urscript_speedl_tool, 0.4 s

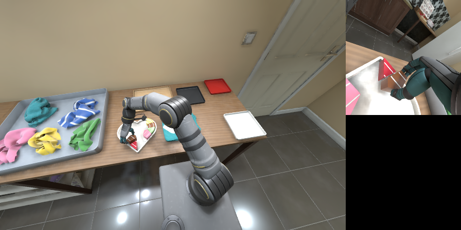R -252 616 308, 0 100 0, -45 0 -89, 42, tips 12 10 104, 17 66 105, 3 64 105. Base. Head -10 52. Camera 677, 0 79 62, 100 0 0

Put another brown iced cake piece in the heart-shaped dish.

speedl(in_tool([-0.003, -0.001, 0.021, 0.00, 0.00, 0.00]), a=5)
rq_move(169)
set_thumb([0.000, 0.000, 0.000])
set_index([0.000, 0.000, 0.000])
set_middle([0.000, 0.000, 0.000])
set_base([0.000, 0.000, 0.000])
set_head([0.00, 0.00])
